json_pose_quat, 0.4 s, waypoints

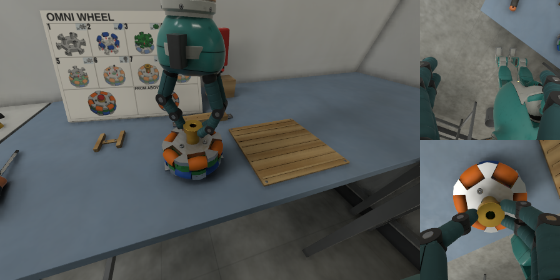R 339 -189 103, 4 4 -100, -87 -49 -5, 26, tips 0 -23 145, 12 20 146, -12 21 147. L 362 240 451, 0 0 -100, 0 -100 0, 126, tips 0 75 145, 12 -74 147, -12 -74 147. Base. Head -46 41. Camera 168 -60 246, 53 -54 -65, -71 -70 0
{"right": {"position": [0.339, -0.189, 0.103], "rotation": [0.028, -0.862, 0.505, -0.005], "gripper": 0.026, "thumb": [0.000, -0.023, 0.145], "index": [0.012, 0.020, 0.146], "middle": [-0.012, 0.021, 0.147]}, "left": {"position": [0.362, 0.240, 0.451], "rotation": [0.000, -1.000, -0.001, 0.000], "gripper": 0.126, "thumb": [0.000, 0.075, 0.145], "index": [0.012, -0.074, 0.147], "middle": [-0.012, -0.074, 0.147]}, "base": [0.000, 0.000, 0.000], "head": [-0.795, 0.710]}

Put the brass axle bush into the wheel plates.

{"right": {"position": [0.342, -0.188, 0.095], "rotation": [-0.001, -0.863, 0.506, 0.011], "gripper": 0.011, "thumb": [0.000, -0.006, 0.139], "index": [0.012, 0.008, 0.142], "middle": [-0.012, 0.008, 0.142]}, "left": {"position": [0.362, 0.239, 0.451]}, "head": [-0.794, 0.708]}
